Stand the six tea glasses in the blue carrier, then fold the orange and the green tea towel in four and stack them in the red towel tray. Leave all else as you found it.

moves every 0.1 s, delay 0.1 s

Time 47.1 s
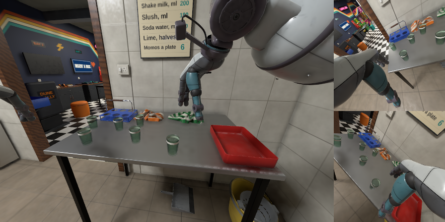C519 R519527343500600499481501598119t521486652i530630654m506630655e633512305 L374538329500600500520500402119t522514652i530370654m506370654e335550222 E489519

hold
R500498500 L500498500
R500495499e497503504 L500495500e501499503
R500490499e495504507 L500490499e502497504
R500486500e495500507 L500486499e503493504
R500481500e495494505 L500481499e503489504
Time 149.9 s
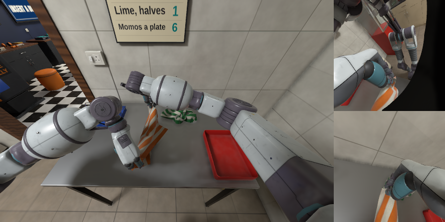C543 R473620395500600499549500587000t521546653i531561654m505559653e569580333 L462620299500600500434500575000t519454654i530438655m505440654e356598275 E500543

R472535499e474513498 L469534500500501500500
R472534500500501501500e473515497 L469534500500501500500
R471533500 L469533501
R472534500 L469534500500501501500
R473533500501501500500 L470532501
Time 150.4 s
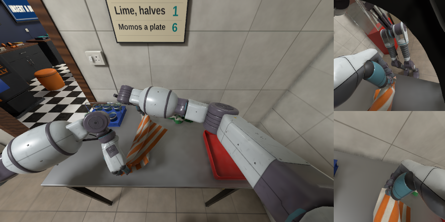C543 R458638395500600499551501586000t521546653i531561654m505559653e555585332 L446638299500600500435501576000t519454654i530438655m505440654e345593258 E500543

R478527500 L475527500
R483520499e482506496 L481520500
R491511500 L490511500
hold
L501500500500501500500
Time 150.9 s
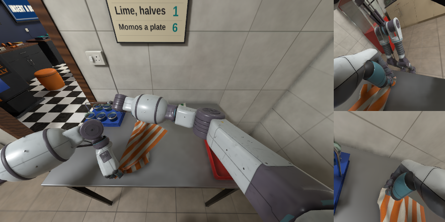C543 R450649395500600500551500586000t521546653i531561654m505559653e544590330 L436649300500600500435500576000t519454654i530438655m505440654e341589250 E500543

hold
hold
hold
hold
hold
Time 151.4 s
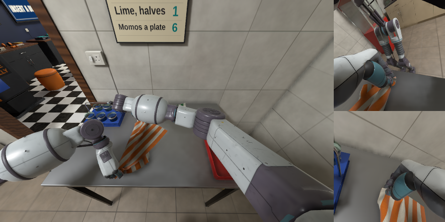C543 R449649395500600500551500586000t521546653i531561654m505559653e544590330 L436649300500600500436500577000t519454654i530438655m505440654e341589250 E500543

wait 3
R500499500t504528488i497482491m501495497
R500497500t502512495i498502499m501507500
R500496500t501494500i499515501m500518502
R500496500t501486501i499519501m500522502
R500497500t501482502i499521500m500517501
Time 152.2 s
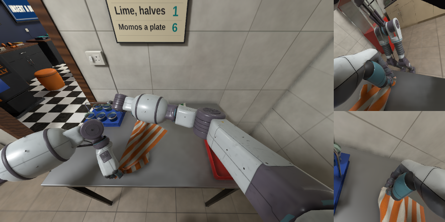C543 R449648395500600500551500586000t520548651i530567655m506566653e544590330 L436649300500600500436500577000t519454654i530438655m505440654e341589250 E500543

R500497500t500489501i500511499m500509500
R500496500t500497500i500503499
R500494500t500501500i500498500m500500501
R500486500t500498500i500502500m500503500
R500476499500499500500t500498500i500502500m500502500
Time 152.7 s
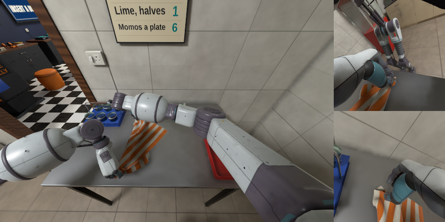C543 R449646395500600500551500586031t521532653i530583654m506584654e544589330 L436649300500600500436500577000t519454654i530438655m505440654e341589250 E500543

R503471498500495500500t500496500i500504500m500504500e511485507
R505474497500490500500
R508486496500485500500 L500500499
R509496494499482500500
R510502494499481500500 L500500500
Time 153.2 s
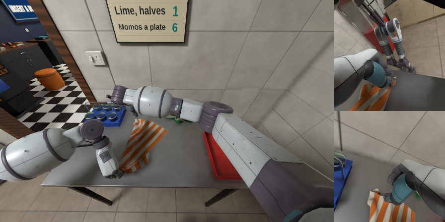C543 R451634394500600501540500592038t521529653i530587655m506587654e551583333 L436649299500600500436500577000t519454654i530438655m505440654e341589250 E500543

R509501495500481500500
R509502495500481500500e531495499
R509502494500481500500e531495499
R510502494499481501500e531496498
R510503494499481501500
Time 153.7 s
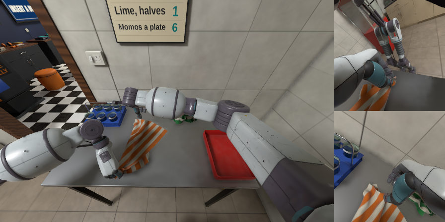C543 R456635391501600501506499600039t521528653i530587655m506587654e566582332 L436649299500600500436500577000t519454654i530438655m505440654e341589250 E500543

R510501495500481501500
R509502494500481500500
R509503494499481500500
R509502494499481501500
R510502495499481501500e525493495
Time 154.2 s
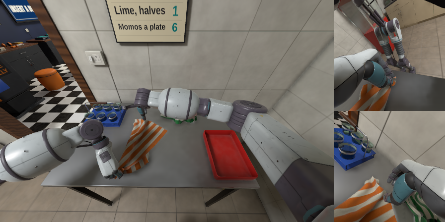C543 R460636388501600501472500596039t521528653i530587655m506587654e580581330 L436648299500600500436500577000t519454654i530438655m505440654e341589250 E500543

R510502495499481500500
R509502495500481500500
R509503495500482501500
R505502497499488501500
R503500499
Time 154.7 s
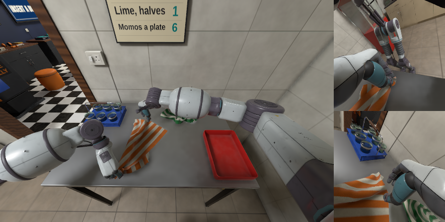C543 R466637385500600501440500580039t521528653i530587655m506587654e592577328 L436649299500600500436500577000t519454654i530438655m505440654e341589250 E500543

hold
hold
hold
hold
R504501498500493500500
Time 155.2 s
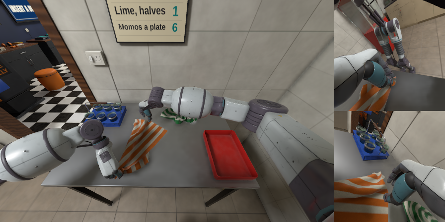C543 R466637385500600500438500579039t521528653i530587655m506587654e593577328 L436649299500600500436500577000t519454654i530438655m505440654e341589250 E500543

R507502496500485500500
R510502495500481500500
R510502494500480500500e513490498
R509503494500480500500e512490498
R509502495499481500500
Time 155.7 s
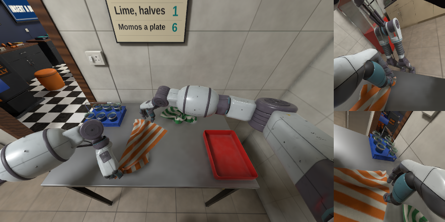C543 R469638382501600501419500559039t521528653i530587655m506587654e597575326 L436649299500600500436500577000t519454654i530438655m505440654e341589250 E500543

R510502495499481500500
R510502495499481500500
R510503495499481500500
R509502495499481500500
R509502495499481500500
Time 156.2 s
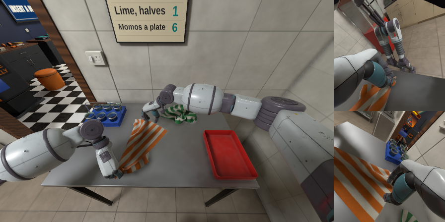C543 R474639379500600500404500528039t521528653i530587655m506587654e601573325 L436649299500600500436500577000t519454654i530438655m505440654e341589250 E500543

R509502495500481500500
R509502495500481500500e500502500
R509502494499481500500e498502501
R509502495499481500500e496503501
R509502495499481499500
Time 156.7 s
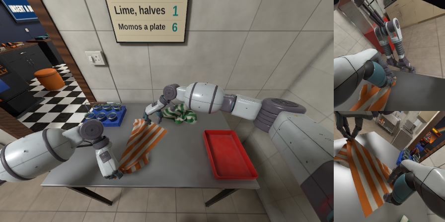C543 R479640376499600501400499490039t521528653i530587655m506587654e602575325 L436648299500600500436500577000t519454654i530438655m505440654e341589250 E500543

R509502495499481499500
R509502494499481499500
R509503495500481499500
R509502495500481499500
R509502495499481499500
